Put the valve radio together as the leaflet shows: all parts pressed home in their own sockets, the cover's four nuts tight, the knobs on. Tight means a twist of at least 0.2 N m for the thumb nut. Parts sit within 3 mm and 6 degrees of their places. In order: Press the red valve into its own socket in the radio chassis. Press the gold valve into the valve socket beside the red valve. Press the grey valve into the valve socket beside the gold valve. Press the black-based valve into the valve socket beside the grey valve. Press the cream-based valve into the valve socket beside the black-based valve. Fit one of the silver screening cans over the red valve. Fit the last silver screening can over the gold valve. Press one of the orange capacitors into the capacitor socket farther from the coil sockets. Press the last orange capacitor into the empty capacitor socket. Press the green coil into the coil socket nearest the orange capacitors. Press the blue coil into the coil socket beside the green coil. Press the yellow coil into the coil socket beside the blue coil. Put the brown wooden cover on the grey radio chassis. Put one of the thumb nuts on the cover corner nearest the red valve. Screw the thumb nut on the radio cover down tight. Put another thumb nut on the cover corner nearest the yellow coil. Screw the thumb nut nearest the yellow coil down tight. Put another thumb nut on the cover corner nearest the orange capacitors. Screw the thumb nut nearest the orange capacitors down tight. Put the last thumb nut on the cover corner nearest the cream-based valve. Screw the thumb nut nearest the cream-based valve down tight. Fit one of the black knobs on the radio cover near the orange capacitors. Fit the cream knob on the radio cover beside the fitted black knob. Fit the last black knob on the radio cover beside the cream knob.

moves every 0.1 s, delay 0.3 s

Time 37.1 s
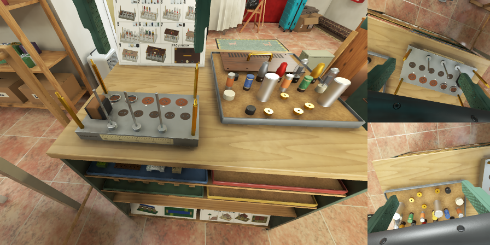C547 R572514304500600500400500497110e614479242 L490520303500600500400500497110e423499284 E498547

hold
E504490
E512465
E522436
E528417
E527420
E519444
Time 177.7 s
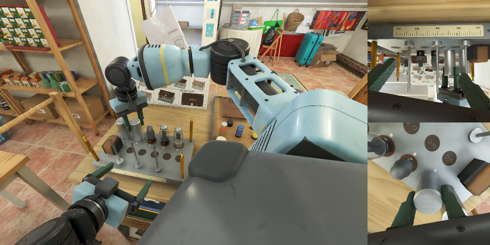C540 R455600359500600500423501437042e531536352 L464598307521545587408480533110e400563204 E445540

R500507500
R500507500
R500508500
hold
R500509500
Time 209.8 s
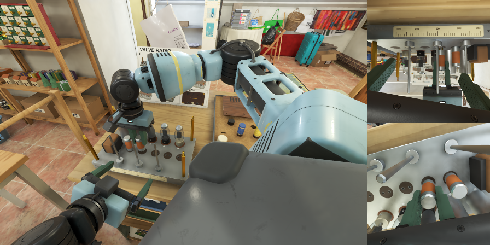C540 R461601342500600500402500521024e536536355 L463595308520545587408480532110e400560204 E445540

hold
hold
hold
R500503500
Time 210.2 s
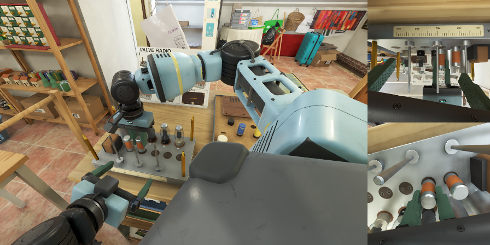C540 R461602342500600500402500521024e536536356 L463595308520545587408480532110e400560204 E445540

R500505500
R500506500
R500507500
R500507500
R500507500
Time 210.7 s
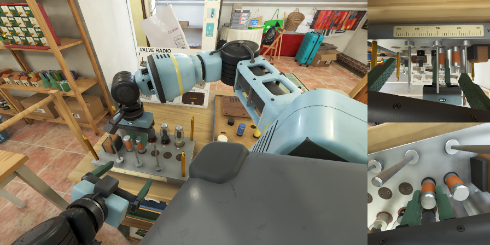C540 R461603342500600500402500520024e536536356 L463595308520545587408480532110e400560204 E445540

R500508500
hold
R500506500
R500506500
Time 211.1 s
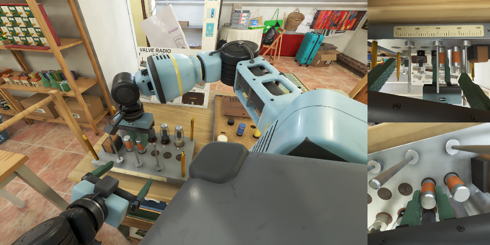C540 R461604342500600500402500520024e536537356 L463595308520545587408480532110e400560205 E445540

R500507500
R500508500
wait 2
R500502500
R501504500500500500514e500497500
R501504500500500500512
hold
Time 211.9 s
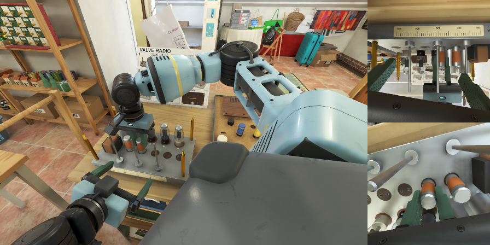C540 R461604342500600500402500520024e535537356 L463595308520545587408480532110e400560205 E445540

hold
R500501500
hold
hold
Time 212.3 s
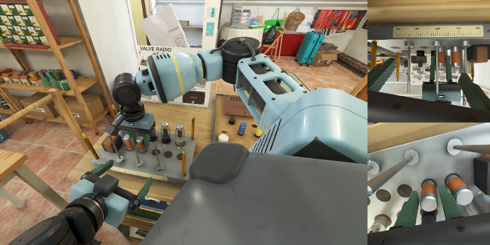C540 R462601341500600500402500521036e537532354 L464591308521545587408480533110e399557205 E445540

hold
R500489500
R501478500
R500470500
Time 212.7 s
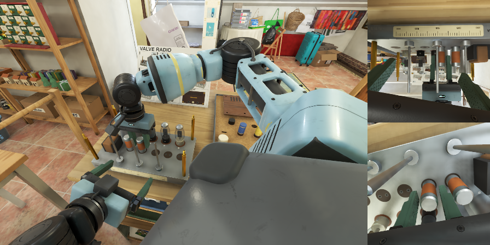C540 R462602341500600500402500521036e537532354 L463591308521545587408480533110e399557205 E445540

R500465500
R500458501e503486497
R502454502
R512455506
